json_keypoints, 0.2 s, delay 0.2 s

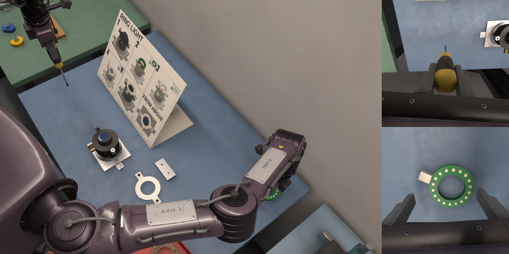R 573 -439 919, 0 0 -100, 99 -14 0, 102. L 384 308 1181, 0 0 -100, -35 -94 0, 28. Base. Camera 73 -474 1937, 43 32 -85, 64 -77 4
{"right": {"points": [573.5, -440.0, 1038.8, 512.9, -430.6, 918.8, 634.0, -448.1, 918.7]}, "left": {"points": [383.5, 308.1, 1301.2, 374.9, 285.3, 1181.2, 392.1, 330.6, 1181.1]}, "base": [0.0, 0.0, 0.000]}

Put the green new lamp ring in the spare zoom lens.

{"right": {"points": [583.2, -437.1, 1029.0, 523.8, -436.5, 908.8, 643.1, -437.6, 909.1]}, "left": {"points": [383.7, 308.5, 1301.3, 380.1, 298.8, 1181.4, 387.2, 317.5, 1181.3]}, "base": [0.0, -0.1, 0.000]}
